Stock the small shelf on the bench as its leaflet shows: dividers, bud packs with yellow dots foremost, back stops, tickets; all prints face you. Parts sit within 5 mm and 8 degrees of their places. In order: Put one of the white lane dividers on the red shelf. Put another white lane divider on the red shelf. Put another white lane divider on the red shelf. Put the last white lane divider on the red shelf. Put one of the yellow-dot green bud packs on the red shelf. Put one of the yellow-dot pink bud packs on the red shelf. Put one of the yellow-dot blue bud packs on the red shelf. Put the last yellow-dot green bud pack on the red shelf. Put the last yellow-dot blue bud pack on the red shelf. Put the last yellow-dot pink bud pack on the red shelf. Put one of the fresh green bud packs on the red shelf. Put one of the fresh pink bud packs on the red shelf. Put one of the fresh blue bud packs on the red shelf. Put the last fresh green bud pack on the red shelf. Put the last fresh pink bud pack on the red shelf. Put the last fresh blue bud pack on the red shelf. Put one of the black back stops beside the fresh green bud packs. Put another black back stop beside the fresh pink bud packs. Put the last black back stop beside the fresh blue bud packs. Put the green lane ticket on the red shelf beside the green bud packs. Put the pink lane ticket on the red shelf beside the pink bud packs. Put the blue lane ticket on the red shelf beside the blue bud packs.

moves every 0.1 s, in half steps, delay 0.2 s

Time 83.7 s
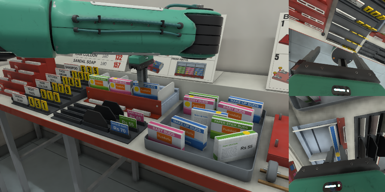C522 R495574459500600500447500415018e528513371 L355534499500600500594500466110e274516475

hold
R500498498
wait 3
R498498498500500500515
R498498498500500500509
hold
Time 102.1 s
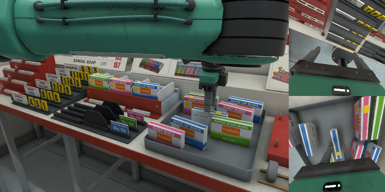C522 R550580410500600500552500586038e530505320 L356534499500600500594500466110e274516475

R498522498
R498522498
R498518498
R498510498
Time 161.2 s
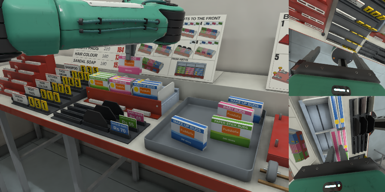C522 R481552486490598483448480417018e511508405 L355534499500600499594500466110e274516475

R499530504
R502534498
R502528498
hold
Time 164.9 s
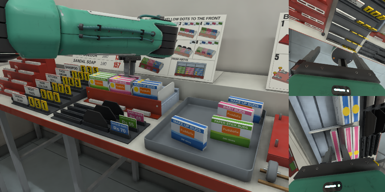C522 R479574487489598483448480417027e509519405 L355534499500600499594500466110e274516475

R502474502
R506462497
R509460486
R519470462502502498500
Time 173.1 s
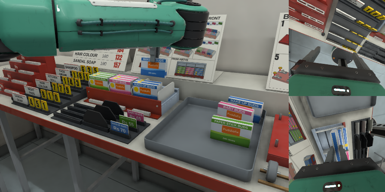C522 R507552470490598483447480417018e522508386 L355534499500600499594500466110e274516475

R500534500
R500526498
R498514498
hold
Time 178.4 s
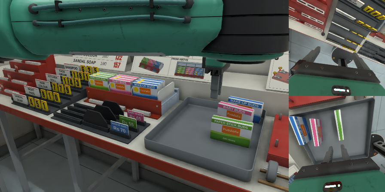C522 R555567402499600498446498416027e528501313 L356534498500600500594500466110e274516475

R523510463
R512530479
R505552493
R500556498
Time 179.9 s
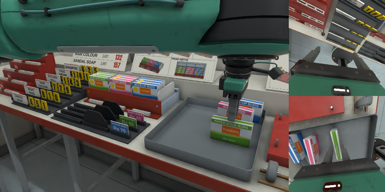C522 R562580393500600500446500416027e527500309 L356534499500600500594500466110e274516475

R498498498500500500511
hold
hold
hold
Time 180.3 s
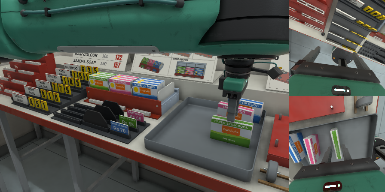C522 R562580393500600500446500416038e527500309 L356534499500600500594500466110e274516475

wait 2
R497502496502500498500
R497508496
R499516496
R500522498
R498522500
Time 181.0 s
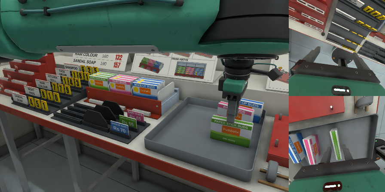C522 R562581393501600500446501416038e527500309 L356534499500600500594500466110e274516475

R498518500
R498508498
hold
hold
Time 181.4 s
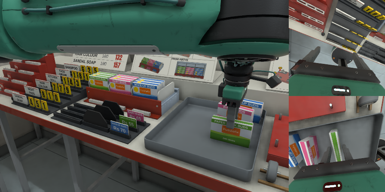C522 R562586393500600500447500416038e527501310 L356534499500600499594500466110e274516475

R498498498500500500477
hold
hold
hold
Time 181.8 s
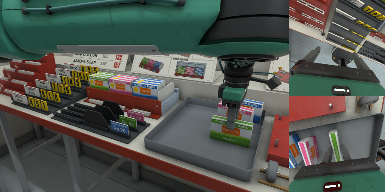C522 R562586393500600500447500416022e527501310 L356534499500600500594500466110e274516475

R498490498
R498474498
R496450499500500500496
R494422501
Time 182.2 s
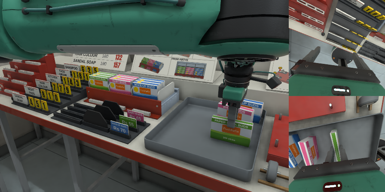C522 R562584393500600500447500415018e527501310 L356534499500600499594500466110e274516475

R487402509
R474396523
R456402545498500500500
R439412565496500503500
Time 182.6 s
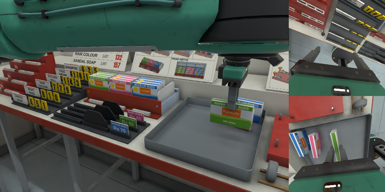C522 R560566395500600501446501416018e526499308 L356533498500600500594500466110e274516475

R430432577494500503500
R424462580e521518577
R424484580496498503500e518512580 Le498498500
R422494581
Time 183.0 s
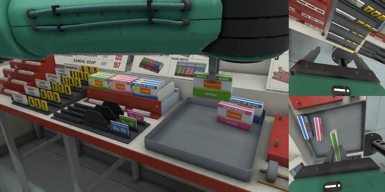C522 R546552411499600497446497416018e530502320 L356534499500600499594500466110e274516475

R424494582498500502500
R424500582496500503500
R424500582496500503500
R424498582496500503500
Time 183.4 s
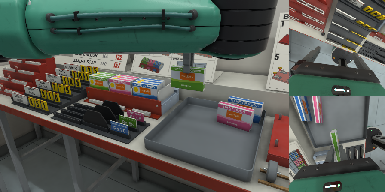C522 R530552428497600495447494415018e532505337 L356534499500600500594500466110e274516475

R424496580496500503500
R424496580
R424496580498500502500e483506601
R424496582498500502500e477504602
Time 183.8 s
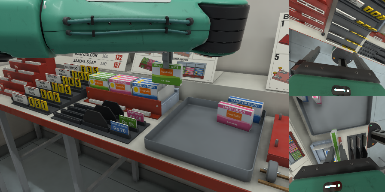C522 R515552446496600492447491416018e531508358 L356534499500600500594500466110e274516475

R424496582496500503500e471502603
R426500580496500503500
R426498580498500502500
R426496580498500502500
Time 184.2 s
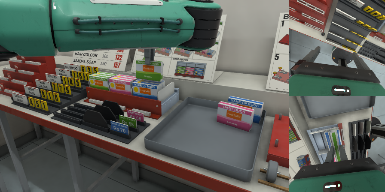C522 R499552463494599489447488416018e526509379 L355534499500600499594500466110e274516475

R426496580498500502500
R424498582498500502500
R426498580498500502500
R426498580496500503500
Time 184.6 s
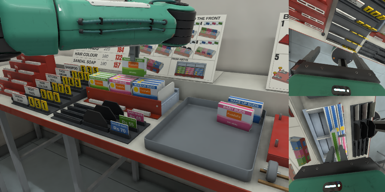C522 R483552481492599487447485416018e515509399 L355534499500600500594500466110e274516475

R428498579
R428498577498500500500
R433498572498500502500
R441498563498500502500
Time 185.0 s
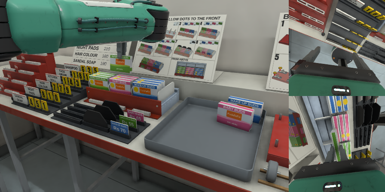C522 R468552498491598484447482417018e499508417 L355534499500600499594500466110e274516475

R456496547
R473496528
R488508513
R496526503
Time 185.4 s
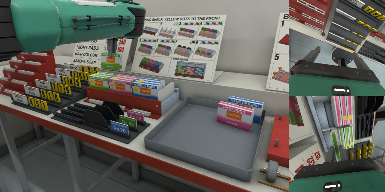C522 R458551509490598483448481417018e486506427 L355534499500600499594500466110e274516475

R502534500
R504530497
R501518496
R499508496
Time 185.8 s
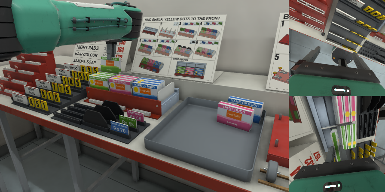C522 R457558510490598484448481417018e485509428 L355534499500600499594500466110e273516474

hold
hold
R502498498498500500500
hold
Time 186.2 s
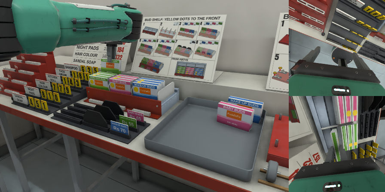C522 R457559510490598484448481417018e485509428 L355534499500600499594500466110e273516474

hold
hold
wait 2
R503498493
hold
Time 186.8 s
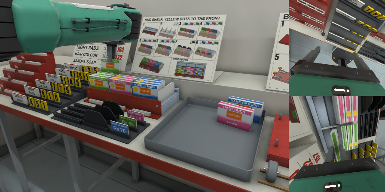C522 R457559510490598483448480417018e484509428 L355534499500600499594500466110e274516475

hold
hold
hold
hold
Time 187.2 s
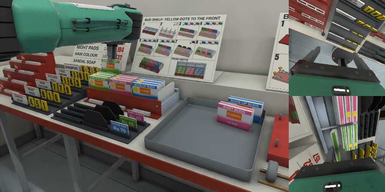C522 R457559510490598483448480417018e485509428 L355534499500600499594500466110e274516475

hold
R508500490502500502500
R514500487503500504500
R512500489
R503500495
R499508496
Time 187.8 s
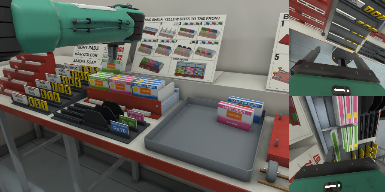C522 R459559509488598484448480417018e488510426 L355534499500600499594500466110e273516474

R499518496
R501532496
R499546496
R501550494
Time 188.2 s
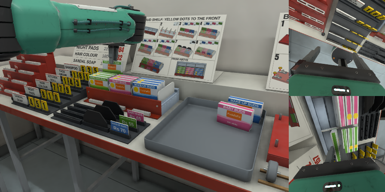C522 R459562509489598484448480417018e487512426 L355534499500600499594500466110e273516474

R501544494
R504534491
R506528489
R506526491
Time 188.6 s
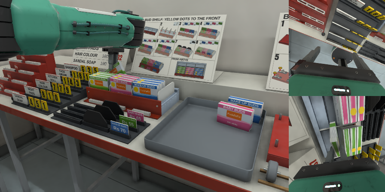C522 R458569509488598484448480417018e487515426 L355534499500600499594500466110e273516474

R507530493
hold
hold
hold
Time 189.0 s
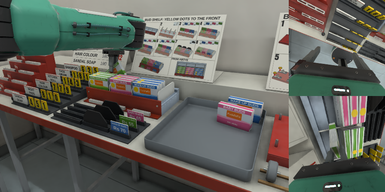C522 R458572508488598484448480417018e487516425 L355534499500600500594500466110e274516475

R506496497
R508476498
R509436502
R507404503
R504396497
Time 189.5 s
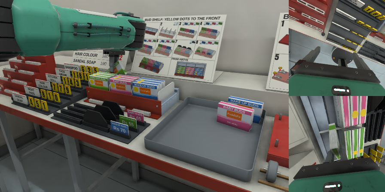C522 R459569508488598484448480417018e488513426 L355534499500600499594500466110e274516475

R506414489
R519446470505500503500
R535476450507502507500
R551494429510502510500
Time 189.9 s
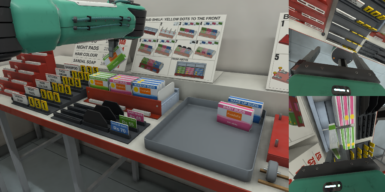C522 R460549508488598485448481417018e491505424 L355534499500600499594500466110e274516475

R561498415513502512500
R562498408513502512500
R562498408513500512500
R562498410513500512500
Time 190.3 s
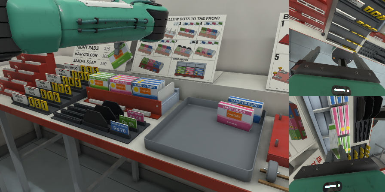C522 R471548493481598493448484416018e511510405 L355534499500600499594500466110e273516474

R562500410511502512500
R562498410511502512500
R564498410513502512500
R562498408513500512500
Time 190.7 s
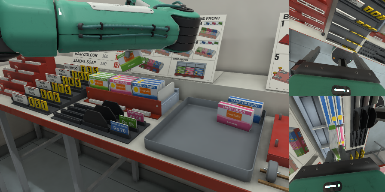C522 R484548474473596502448487415018e524513381 L355534499500600499594500466110e274516475

R562498408513500512500
R560496411512502510500
R560496411512502510500
R560496411513502512500
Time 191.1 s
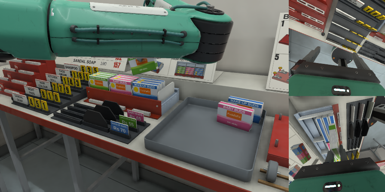C522 R498548456465593512449491415018e531513354 L356534499500600499594500466110e274516475

R560496413513500512500
R562496410513500512500
R560498411513502512500
R560514413512502510500
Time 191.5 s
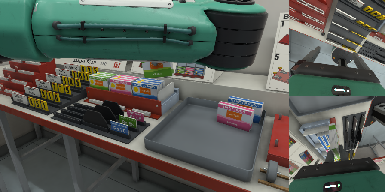C522 R511548437458588520448495415018e531508329 L356533498500600499594500466110e274516475

R557536415512502510500
R552562424512500510500
R545584438509500506500
R530596457505502505500
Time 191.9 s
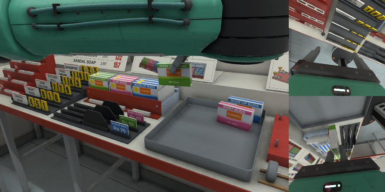C522 R524553419451582529447499415018e527499311 L356533498500600500594500466110e274516475

R517596474
R508592488502500500500
R501584496
R498558498
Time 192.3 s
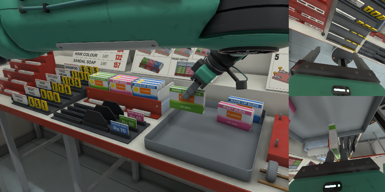C522 R530573411448579533447500415018e527500310 L356534499500600499594500466110e274516475

R498532498
R498510498
hold
R498496498
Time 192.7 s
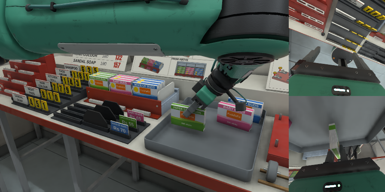C522 R531585410448579533447500415018e528502313 L356534499500600500594500466110e274516475

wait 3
R496498501
R494496501
hold
hold
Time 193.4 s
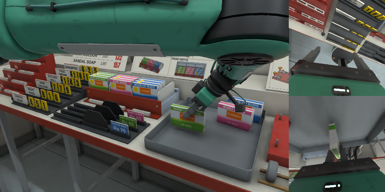C522 R530585411448579533447500415018e528502313 L356534499500600500594500466110e274516475

hold
hold
R498498500
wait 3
R498504498
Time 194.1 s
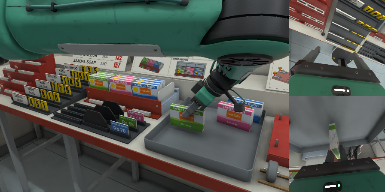C522 R530585411448579533447500415018e528502313 L356534499500600500594500466110e274516475

R496512499500500502500
R496516501
R498512500
R498506498
hold
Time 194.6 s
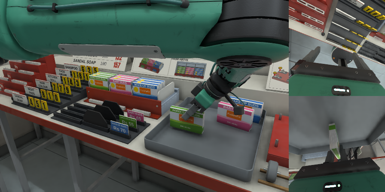C522 R530588411447578533447500415018e528503314 L356534499500600500594500466110e274516475

hold
hold
R498498498500500500514
R498498498500500500509
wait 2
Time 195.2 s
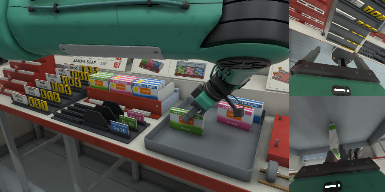C522 R530589411447578533447500415018e528504314 L356534499500600500594500466110e274516475

hold
hold
R500494498
R507482493
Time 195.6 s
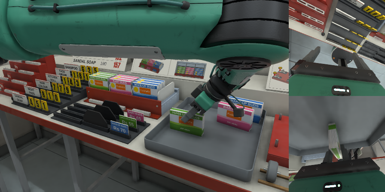C522 R530588411447578533447500415027e528504314 L356534499500600500594500466110e274516475

R514466489
R516442487497500496500
R510426490497500494500
R501438496494500489500
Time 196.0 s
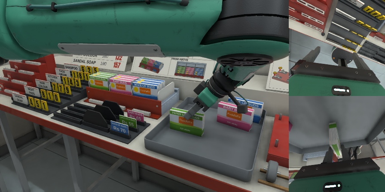C522 R533582409448579532447500415027e528501312 L356534499500600499594500466110e274516475

R496462499491500483500
R494484501488500480500
R494496503486500478500
R492500502486500478500
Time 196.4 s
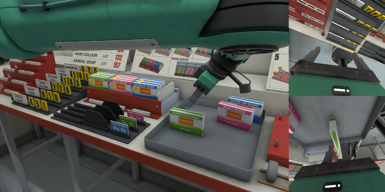C522 R533573409457586527447500415027e527498309 L356534499500600500594500466110e274516475

R492500502486500478500
R494500501486500478500
R494500501488500478500
R494500501487500476500
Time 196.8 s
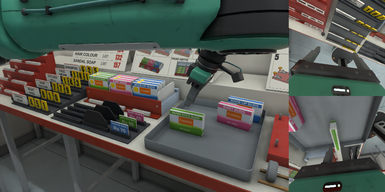C522 R532574410472594517447500415027e527500311 L356534499500600500594500466110e274516475

R494500501485500476500
R494498501486500478500
R494498501488502480500
R494500499488500482500
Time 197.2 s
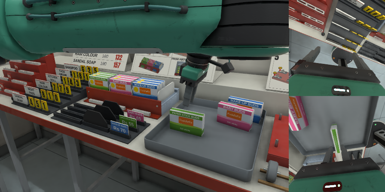C522 R531574410488599508447500415027e528502314 L356534499500600500594500466110e274516475

R494500499491500485500
R496498499494500489500
R496498499496500493500
R498508498
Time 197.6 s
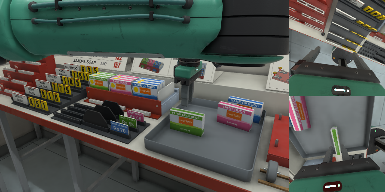C522 R531574410499600501447500415027e529504317 L356534499500600499594500466110e274516475

R498520498
R498524498
R498522500
hold
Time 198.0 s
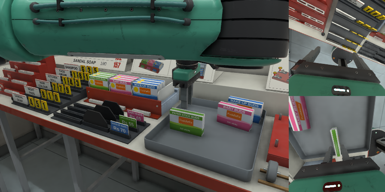C522 R531578410500600501447501415027e529505318 L356534499500600500594500466110e274516475

R498502498
hold
hold
R498498498500500500511
hold
